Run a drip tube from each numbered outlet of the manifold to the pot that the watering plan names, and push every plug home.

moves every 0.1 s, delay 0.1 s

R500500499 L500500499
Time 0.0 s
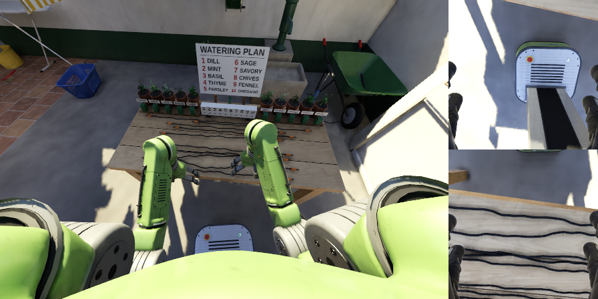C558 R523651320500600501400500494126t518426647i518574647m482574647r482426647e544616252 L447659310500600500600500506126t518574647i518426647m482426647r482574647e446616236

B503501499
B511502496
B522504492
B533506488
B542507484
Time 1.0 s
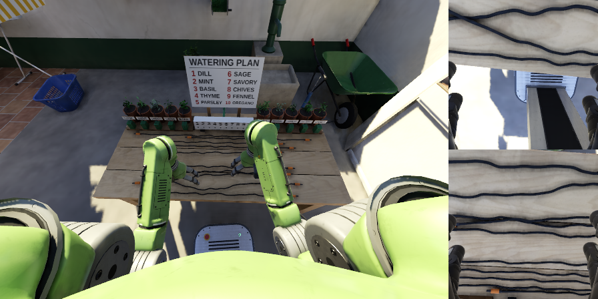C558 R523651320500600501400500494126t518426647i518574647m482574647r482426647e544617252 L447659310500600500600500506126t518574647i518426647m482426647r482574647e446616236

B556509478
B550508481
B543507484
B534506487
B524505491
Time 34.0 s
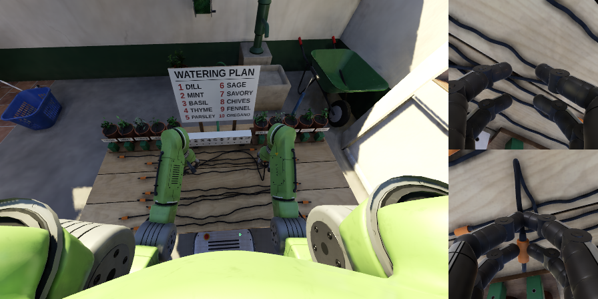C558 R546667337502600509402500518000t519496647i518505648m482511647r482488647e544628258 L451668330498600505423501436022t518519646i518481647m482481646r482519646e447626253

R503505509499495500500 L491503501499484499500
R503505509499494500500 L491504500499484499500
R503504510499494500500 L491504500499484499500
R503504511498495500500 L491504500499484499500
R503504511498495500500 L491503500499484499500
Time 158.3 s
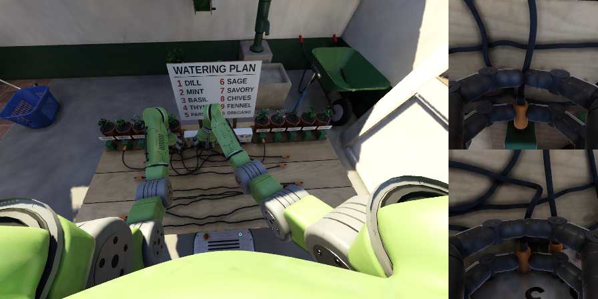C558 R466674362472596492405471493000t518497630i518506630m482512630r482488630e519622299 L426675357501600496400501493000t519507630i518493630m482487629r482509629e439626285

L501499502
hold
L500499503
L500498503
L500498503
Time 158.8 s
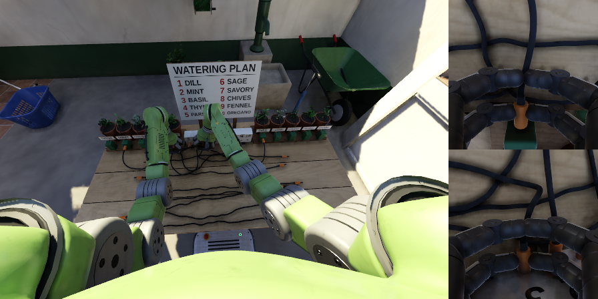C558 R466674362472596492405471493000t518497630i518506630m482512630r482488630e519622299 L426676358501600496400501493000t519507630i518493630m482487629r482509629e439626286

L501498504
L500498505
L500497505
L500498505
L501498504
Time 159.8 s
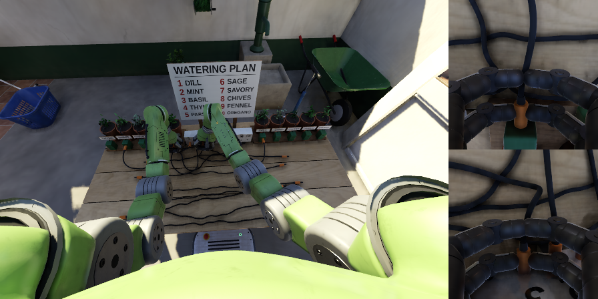C558 R466674363472596492405471493000t518497630i518506630m482512630r482488630e519622300 L426676360501600496400501493000t519507630i518493630m482487629r482509629e439625288

L501498496
L502498494
hold
L502499495
hold
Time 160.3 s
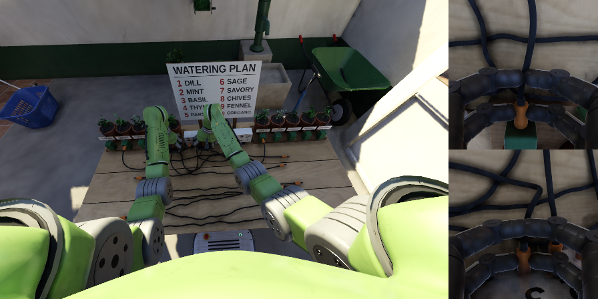C558 R466674362471596492405471493000t518497630i518506630m482512630r482488630e519622298 L426675359501600496400501493000t519507630i518493630m482487629r482509629e439625285

hold
L501498498
hold
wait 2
L501499498
hold
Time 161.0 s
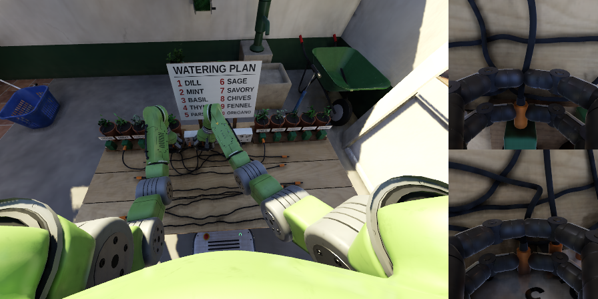C558 R466674362472596492405471493000t518497630i518506630m482512630r482488630e519622298 L426675359501600495400501493000t519507630i518493630m482487629r482509629e439625286

hold
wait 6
Rt500513488i500477482m500478484r500522484 Lt500487490i500523482m500522486r500479485
Rt500498496i500494494m500492494r500508494 Lt500499497i500506494m500509496r500494496
Rt500486501i500509500m500504500r500496500 L501499499t500509500i500492499m500497501r500506501
Rt500485502i500513501m500507501r500494501 Lt500510501i500488500m500495501r500509501
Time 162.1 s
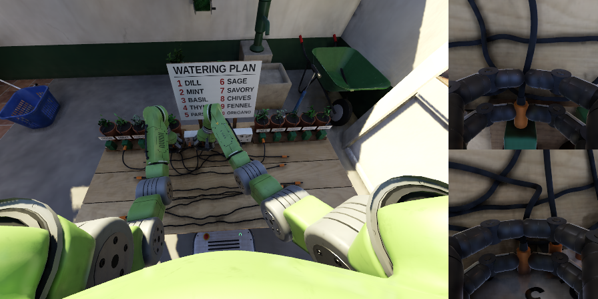C558 R466674362471596492405471493000t518492629i518506628m482512629r482488629e519622298 L426675359501600496400501493002t519510629i518492630m482486630r482511630e439625286

Rt500490502i500516503m500508501r500493501 Lt500511501i500487500m500494501r500509501
Ri500513502m500506501 Lt500505501i500493501r500506501
Ri500504501m500502500r500498500 Lt500501500i500498500m500499500r500502500
R501498500i500499500m500499500 L501498499r500499500
R503490499i500497500r500501500 L501490497i500501500m500501500
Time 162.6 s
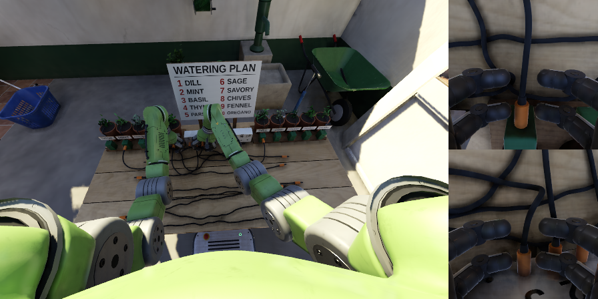C558 R466675362472596492405471493023t518482631i518521631m482519630r482481630e519622299 L426675359501600496400501493022t519519630i518481630m482481630r482519630e439625287

R507481498 L501481495
R517479492502504498500 L500480493501496500500
R527484485504508495500i500499500 L498487490502490501500
R535490478505510494500 L494493486502486501500
R540493476506511493500 L490496483502485501500
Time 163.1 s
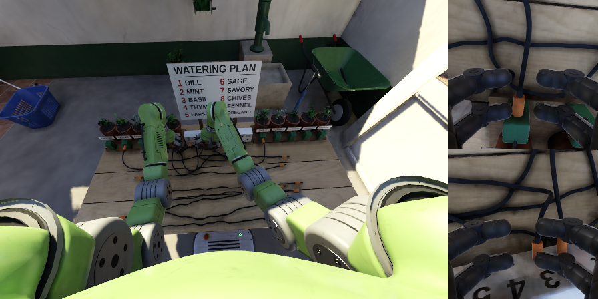C558 R476667357476597500403476501020t518482631i518518631m482518630r482482630e524627291 L425668355501600498402501481021t519519630i518482630m482482630r482518630e439625283

R543496480504512493500 L487498482502485501500
R545498485503514494500 L485498483503484501500
R544499492500515495500 L485499485503484501500
R543501495498516496500 L486500487502484501500
R543501497498517496500 L487500491501485501500
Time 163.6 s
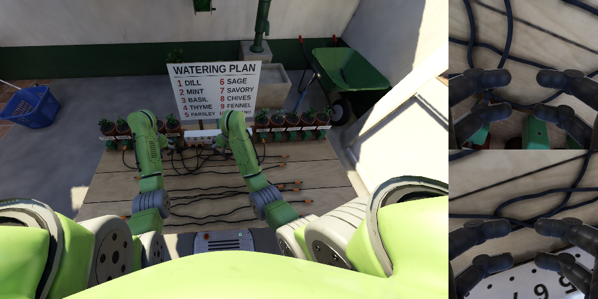C558 R498665351485599508404484524020t518482631i518518631m482518630r482482630e533633280 L417668348499600503411501455021t519519630i518482630m482482630r482518630e437629275

R543502496498517496500 L487500494500484500500
R543502497498517496500 L487500495500484500500
R543502498497517497500 L487500495500484500500
R543500498498517497500 L487500495500484500500
R541500498498517497500 L487501495499484500500
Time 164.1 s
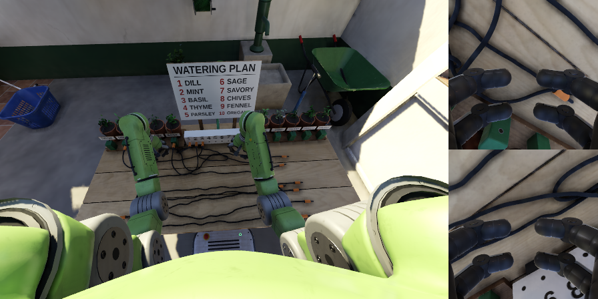C558 R518666350492599508414489549020t518482631i518518631m482518630r482482630e538634276 L411668346499600503425501433021t519519630i518482630m482482630r482518630e436630274

R539500500498516496500 L487502495499484500500
R538500501498516496500e508493501 L487502496500484500500
R538500501498517497500 L488503497500484500500
R538500500498517497500 L488503497500484500500
R537502500498517497500 L489503497500485500500
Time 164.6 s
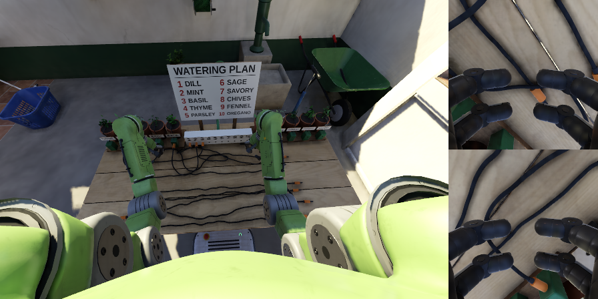C558 R538667351499600506432495573020t518482631i518518631m482518630r482482630e543633275 L404671344498600502447501415021t519519630i518482630m482482630r482518630e433631275

R536502501498516497500e507494504 L490503497500484500500
R535502502498517498500 L491503498500484500500
R534503502499517498500 L493504498500484500500
R532507501499517500500 L494505498500484499500
R531510502499516501500 L494504500500484499500
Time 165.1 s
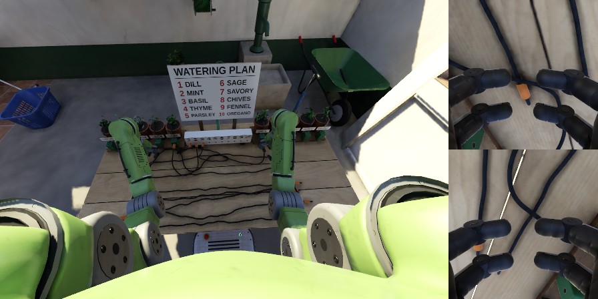C558 R556670352503600502457500590020t518482631i518518631m482518630r482482630e547632278 L399674343498600501474500404021t519519630i518482630m482482630r482518630e431632275

R530514502499516502500 L495506501500484499500
R529518503500517502500 L497508501500485499500e496506504
R525518503500515502500e510506505 L498508501500486498500
R522517502500513502500 L498507501500487498500
R517512502500511501500 L498504502500490499500
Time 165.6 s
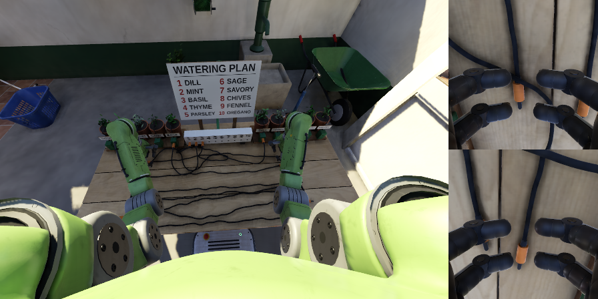C558 R571677354499600500486500599020t518482631i518518631m482518630r482482630e553633281 L397676344501600500503500400021t519519630i518482630m482482630r482518630e429633277

R512511501500508501500 L499504501500493500500
R507505500500504500500 L499502500500496500500
hold
hold
hold
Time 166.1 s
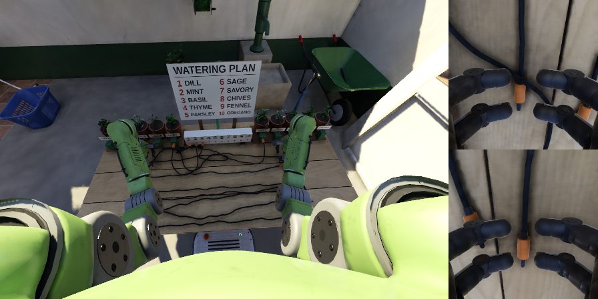C558 R574680354498600499493501600020t518482631i518518631m482518630r482482630e554633282 L396678344502600500510500400021t519519630i518482630m482482630r482518630e429633277

hold
hold
R500499500
R499499500
hold
hold
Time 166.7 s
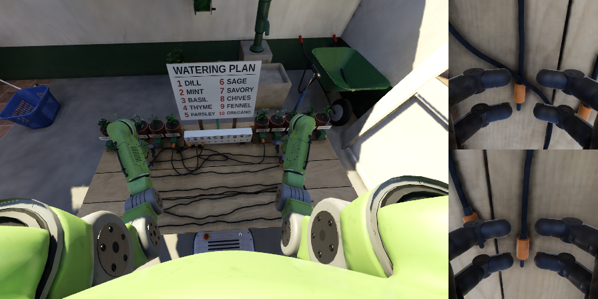C558 R574680354499600499493501600020t518482631i518518631m482518630r482482630e554633282 L396678344502600500510500400021t519519630i518482630m482482630r482518630e429633277

hold
R500500499 L497499499
R500501499500501500500 L494499499
R500501499 L490499499
R500501499 L489500500501501501500
R500501499501501500500 L488501500
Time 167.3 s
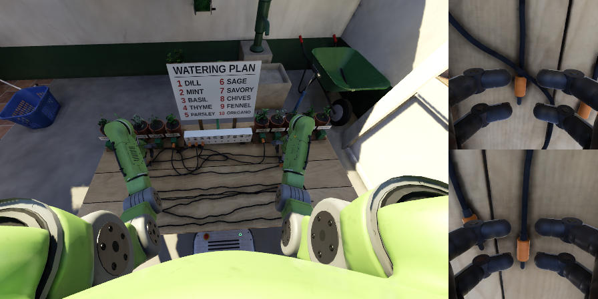C558 R574681354499600499494501600020t518482631i518518631m482518630r482482630e554634282 L393678345502600501509500400021t519519630i518482630m482482630r482518630e427632278

R500501499 L487501500
R500501499500501501500 L487502499500501501500
R499501499 L488504499
R499502499500501500500 L489506499500501501500
R499502499 L490507499501501501500
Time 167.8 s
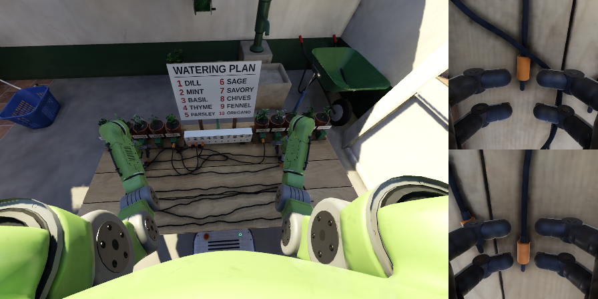C558 R574682354498600500495500600020t518482631i518518631m482518630r482482630e554634282 L387679345500600501508501400021t519519630i518482630m482482630r482518630e425632279

R500502499 L494510498
R500502499501501501500 L497510499
L502509499
R500501499500501500500 L506507499
R500502499500501500500 L510504499
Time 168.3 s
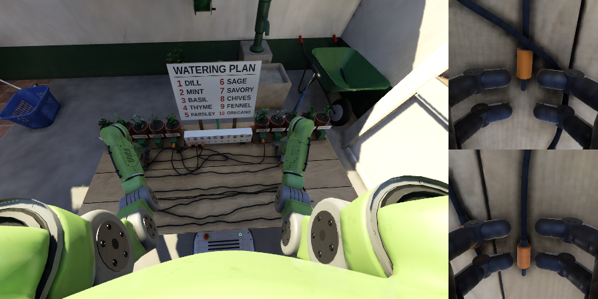C558 R574683354498600500497500600020t518482631i518518631m482518630r482482630e554635281 L386685345500600501507501400021t519519630i518482630m482482630r482518630e425633278

L512501499
R501501499 L514500499
R501501499500501500500 L514499500
R500502499 L514499501
R499502500 L514499500t500499500
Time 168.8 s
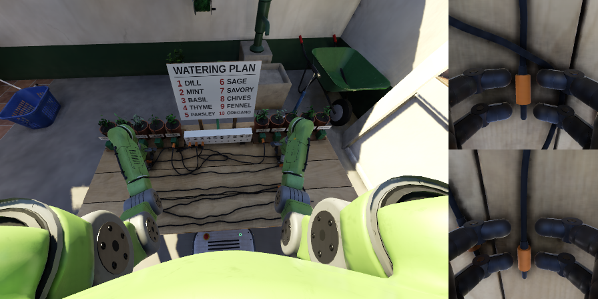C558 R574684354497600500499500600020t518482631i518518631m482518630r482482630e554635281 L392685345500600501507501400021t519518630i518482630m482482630r482518630e428634277

R499502499500501500500 L513500500
L511500500
R500501498 L509499499t499500500
R501501499 L507499499
hold
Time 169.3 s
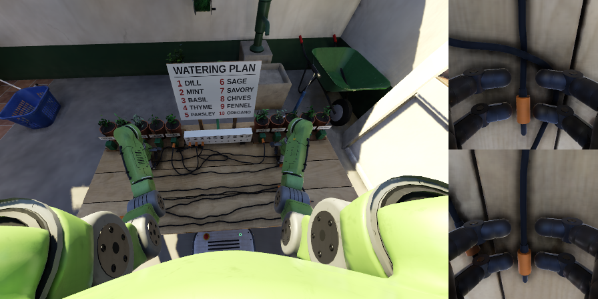C558 R573685354497600500499500600020t518482631i518518631m482518630r482482630e554635281 L397685345500600501507501400020t518518630i518482630m482482630r482517630e430635276

L502500499r500501501
hold
hold
Lt501500501
Lr500502501
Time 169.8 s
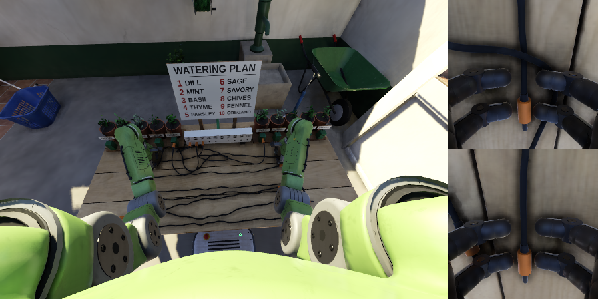C558 R574685354497600500499500600020t518482631i518518631m482518630r482482630e554635281 L398685345500600501507501400020t518518630i518482630m482482630r482518631e431635276

R500501499 L501501498
R500502499 L502503497
R500503499 L502504497
R500502499
Lt500501500
